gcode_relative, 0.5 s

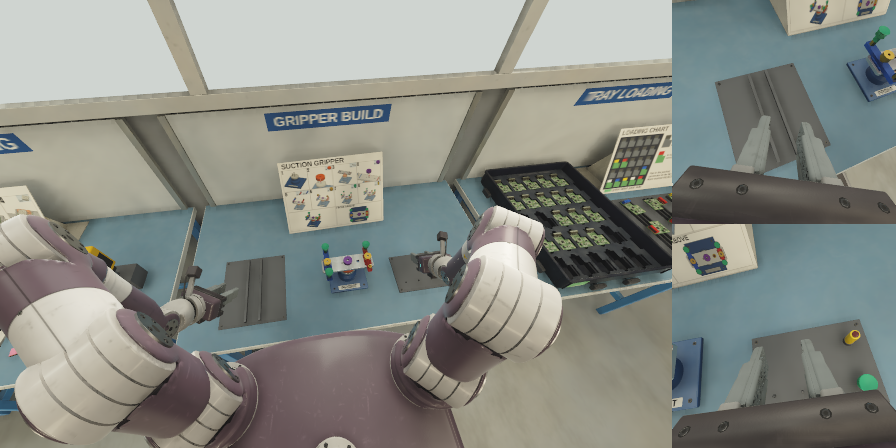R 408 -370 123, 67 0 -75, -1 -100 0, 40. L 341 255 200, 58 -32 -75, -48 -88 -1, 32. Base. Camera 15 -11 893, 60 -9 -80, -15 -99 0

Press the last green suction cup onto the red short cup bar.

T1 G91 G1 X-28.7 Y-72.8 Z-32.5 A0.2 B-0.3 C-12.3 S39.9
T2 G91 G1 X-0.3 Y-0.3 Z0.2
